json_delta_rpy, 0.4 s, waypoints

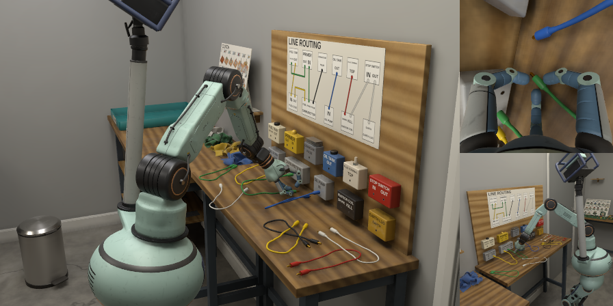R 540 282 11, 63 -19 -75, -72 22 -66, 25, tips 0 -21 132, 18 10 132, -18 10 132. Base. Camera -287 -1295 714, 32 90 -29, 94 -35 -2

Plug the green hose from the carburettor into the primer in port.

{"arm": {"position": {"x": -2.0, "y": 0.3, "z": -4.0}, "thumb": {"thumb_x": 0.0, "thumb_y": 1.0, "thumb_z": 0.1}, "index": {"index_x": -1.0, "index_y": 0.5, "index_z": -0.1}, "middle": {"middle_x": 0.1, "middle_y": -0.1, "middle_z": 0.1}}}
